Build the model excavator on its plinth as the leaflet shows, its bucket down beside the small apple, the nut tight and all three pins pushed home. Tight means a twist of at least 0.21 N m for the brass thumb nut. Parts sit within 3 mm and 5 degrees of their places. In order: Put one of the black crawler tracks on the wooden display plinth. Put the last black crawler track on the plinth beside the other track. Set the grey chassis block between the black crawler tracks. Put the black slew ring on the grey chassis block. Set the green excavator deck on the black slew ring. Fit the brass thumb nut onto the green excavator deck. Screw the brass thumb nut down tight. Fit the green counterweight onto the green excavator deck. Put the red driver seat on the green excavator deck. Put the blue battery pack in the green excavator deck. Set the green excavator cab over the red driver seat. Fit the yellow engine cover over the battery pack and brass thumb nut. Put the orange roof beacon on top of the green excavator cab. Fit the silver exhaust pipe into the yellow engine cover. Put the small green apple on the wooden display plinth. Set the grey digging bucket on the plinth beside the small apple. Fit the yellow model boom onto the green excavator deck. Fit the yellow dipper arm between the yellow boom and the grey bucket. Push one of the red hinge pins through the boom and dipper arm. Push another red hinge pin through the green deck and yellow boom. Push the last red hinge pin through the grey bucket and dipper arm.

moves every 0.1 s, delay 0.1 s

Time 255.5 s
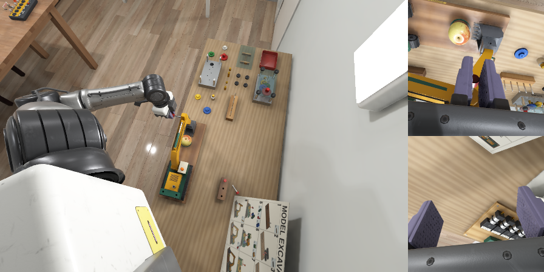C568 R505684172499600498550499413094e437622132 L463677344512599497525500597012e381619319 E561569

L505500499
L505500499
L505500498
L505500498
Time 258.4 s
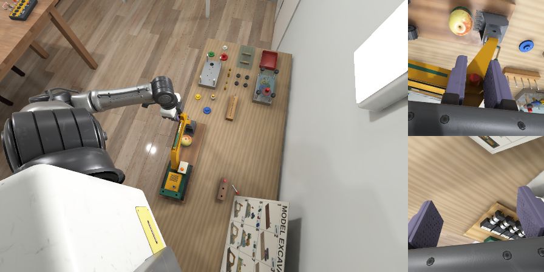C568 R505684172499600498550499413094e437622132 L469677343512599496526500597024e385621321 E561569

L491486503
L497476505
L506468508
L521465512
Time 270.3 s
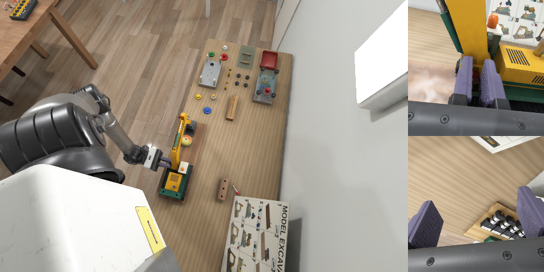C568 R505684172499600498550499413094e437622132 L462707297597500475475500403013e405629330 E561569

hold
hold
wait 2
L500500500
hold
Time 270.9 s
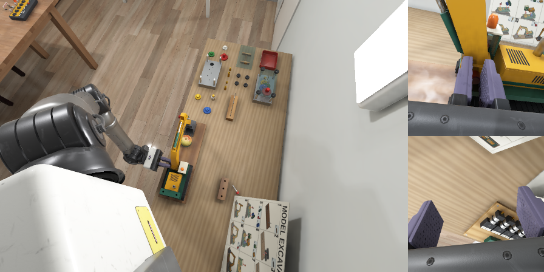C568 R505684172499600498550499413094e437622132 L462707297597500475475500403013e405629330 E561569

hold
hold
L500500500500500500512
hold
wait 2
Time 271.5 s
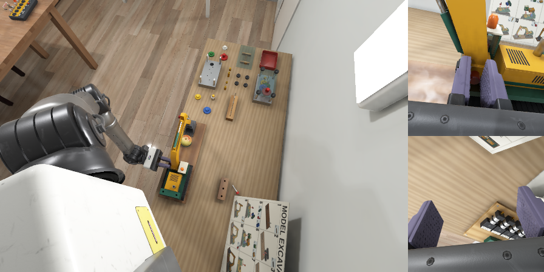C568 R505684172499600498550499413094e437622132 L462707297597500475475500403025e405629330 E561569

hold
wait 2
L497499501
L494497501
L491490501500499500500
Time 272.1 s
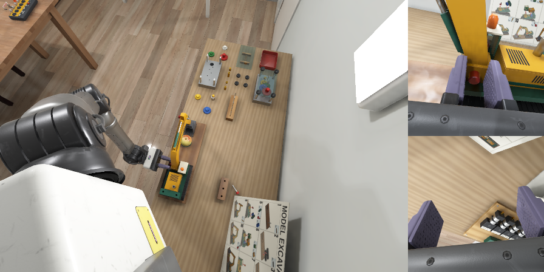C568 R505684172499600498550499413094e437622132 L461706297597500475475500403025e404628331 E561569

L490480499500498500500
L492466495499497500500
L496456490498495500500
L503450483497491500500
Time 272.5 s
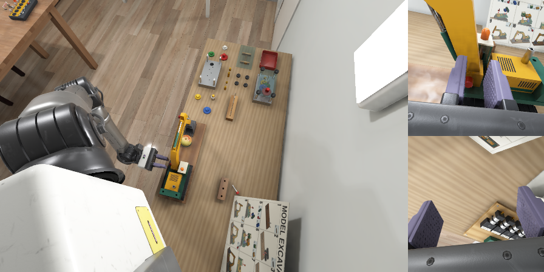C568 R505684172499600498550499413094e437622132 L457695296598500478478499402025e398618336 E561569

L508452476496487500500
L514465469493481500500
L519482463490475500500
L525500457486469501500
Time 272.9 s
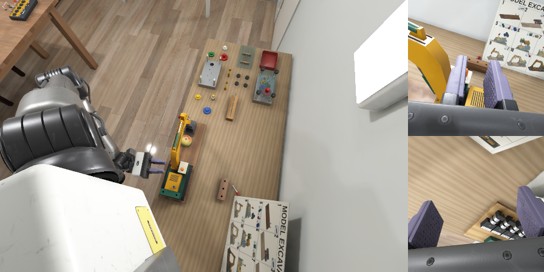C568 R505684173499600498550499413094e437622132 L461678285600501502502491400025e392619330 E561569

L529514456482466502500
L532523459480464503500e508554420
L534527466477465504500
L536529473474467505500
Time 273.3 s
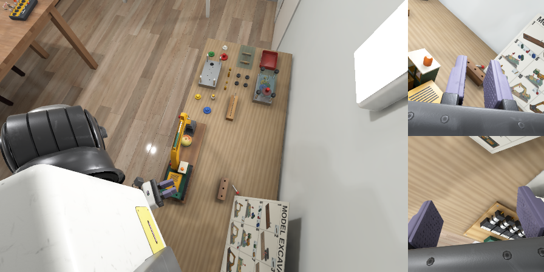C568 R505684172499600498550499413094e437622132 L474685266586512550551467421025e394641297 E561569

L538530479472469506500
L540530487470471507500
L543530494468473507500
L546531502466475508500
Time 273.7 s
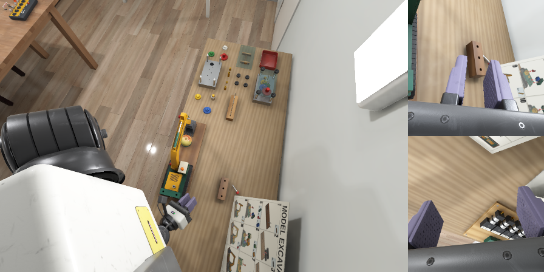C569 R505684172499600498550499413094e437622132 L491698259554546571581449472025e407652271 E561569

L548530509465478508500
L549529515464481508500
L550528520464484508500
L548525524466488507500
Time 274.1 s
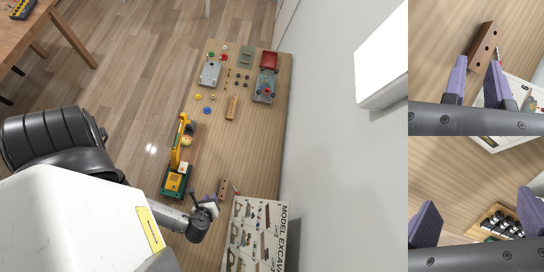C569 R505684172499600498550499413094e437622132 L512711263525584549588459525025e427657264 E561569

L543521525470491506500
L534516523476493505500
L526512519482495504500
L516508513489498502500
